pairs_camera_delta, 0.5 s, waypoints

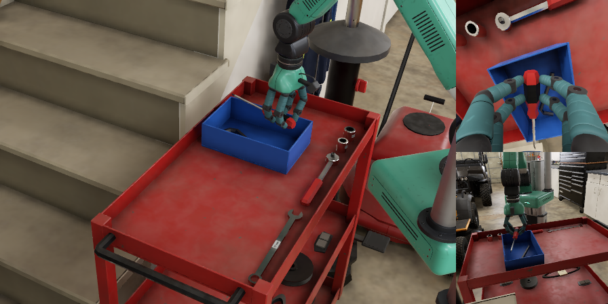R 138 -85 1568, -4 81 58, -69 40 -60, 22, tips 18 -20 146, 18 19 146, -18 19 146, -18 -19 146. Camera 1713, 4 -81 -58

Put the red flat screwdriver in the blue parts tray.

position x=+0 y=+10 z=+5 grip=-15 thumb thumb_x=+0 thumb_y=+10 thumb_z=-4 index index_x=+0 index_y=-15 index_z=-5 middle middle_x=+0 middle_y=-17 middle_z=-6 ring ring_x=+0 ring_y=+16 ring_z=-6
